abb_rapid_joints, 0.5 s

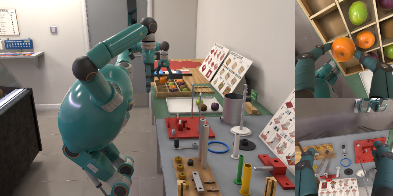R joints 70 135 1 109 144 -113 -55, 288 -350 307, 0 0 -100, 0 100 0, 126, tips 0 -75 146, 12 74 147, -12 74 147. L joints 114 127 -75 118 -69 95 -2, 349 470 105, -3 0 -100, 93 -36 -3, 82, tips 0 30 143, 12 -34 149, -12 -103 128. Torso joints 335. Base. Camera 346 -1449 629, -6 94 -33, 100 5 -2
T_ROB_R: MoveAbsJ [69.8,134.8,0.8,108.9,143.6,-112.5,-55.1], vmax, fine, tool0;
T_ROB_R: g_MoveTo 126.1;
T_ROB_R: Set_thumb [0.0,-74.9,145.6];
T_ROB_R: Set_index [11.5,73.6,146.7];
T_ROB_R: Set_middle [-11.5,73.6,146.7];
T_ROB_L: MoveAbsJ [113.8,126.6,-74.6,117.8,-68.8,94.8,-1.9], vmax, fine, tool0;
T_ROB_L: g_MoveTo 81.6;
T_ROB_L: Set_thumb [0.0,30.1,143.1];
T_ROB_L: Set_index [11.5,-34.1,149.3];
T_ROB_L: Set_middle [-11.5,-103.2,127.9];
Set_torso [335.0];
Set_base [0.0,0.0,0.0];

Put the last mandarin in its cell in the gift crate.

T_ROB_R: MoveAbsJ [69.9,134.8,0.7,109.0,143.5,-112.5,-55.1], vmax, fine, tool0;
T_ROB_L: MoveAbsJ [113.0,132.1,-80.1,114.3,-71.4,92.1,-20.4], vmax, fine, tool0;
T_ROB_L: g_MoveTo 66.7;
T_ROB_L: Set_thumb [0.0,24.2,141.6];
T_ROB_L: Set_index [11.5,-25.2,148.1];
T_ROB_L: Set_middle [-11.5,-103.3,127.9];
Set_base [-0.1,0.1,0.0];
